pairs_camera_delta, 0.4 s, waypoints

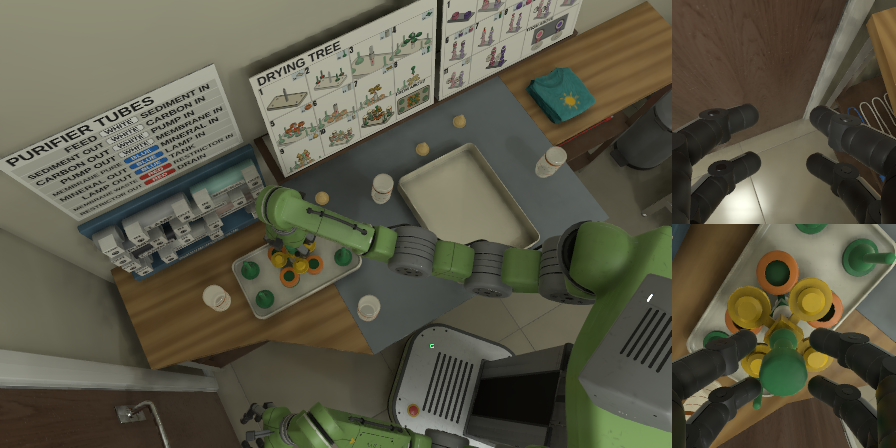R -111 48 1225, 1 33 94, 93 35 -13, 33, tips 19 -25 147, 18 25 147, -18 25 147, -18 -25 146. L -189 471 1123, -64 32 70, -11 -94 33, 32, tips 18 24 147, 18 -24 147, -18 -24 146, -18 24 146. Base. Camera 1397, -1 -33 -95

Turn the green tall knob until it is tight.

R: position x=+0 y=+1 z=-2 rotation rx=-0.3 ry=-16.5 rz=-47.9 grip=+1 thumb thumb_x=-1 thumb_y=+0 thumb_z=+0 index index_x=+0 index_y=+0 index_z=+0 middle middle_x=+0 middle_y=+1 middle_z=+0 ring ring_x=+0 ring_y=+0 ring_z=+0 | L: position x=+0 y=+1 z=+0 rotation rx=+0.0 ry=+0.1 rz=+0.2 grip=+1 thumb thumb_x=+0 thumb_y=+0 thumb_z=+0 index index_x=+0 index_y=+0 index_z=+0 middle middle_x=+0 middle_y=+0 middle_z=+0 ring ring_x=+0 ring_y=-1 ring_z=+0 | base forward=+0 left=+0 turn_left=+0.0
